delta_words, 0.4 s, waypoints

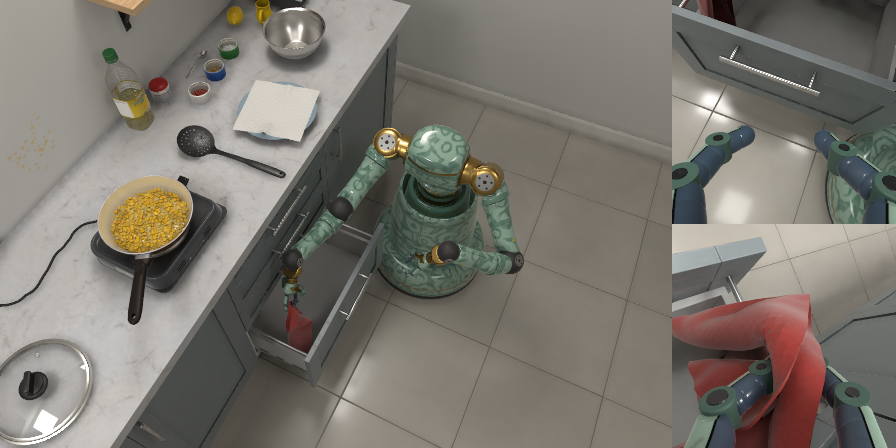R -201 1646 728, -9 75 -66, -66 -54 -53, 0, tips 0 -3 98, 0 5 98. L 175 1578 841, -66 74 11, 15 0 99, 30, tips 0 21 96, 0 -20 97. Camera 2193, -3 84 54, 100 3 0

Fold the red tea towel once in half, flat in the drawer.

R right 5 down 25 away 15 tipnear 1t500523484i500469477 L up 1 tipaway 0 open 1t500500500i500500500
